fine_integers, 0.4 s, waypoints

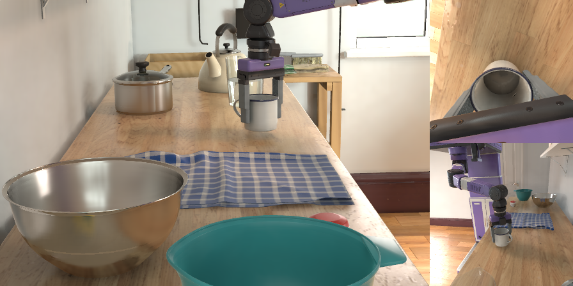R 793 459 51, 0 0 -100, -53 85 0, 86. Camera -946 603 424, 97 -2 -25, -2 -100 -2
79255,45855,5122,8710,-30183,-9,8621

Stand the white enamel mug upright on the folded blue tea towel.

71254,46026,8122,8539,-30224,-32,6997
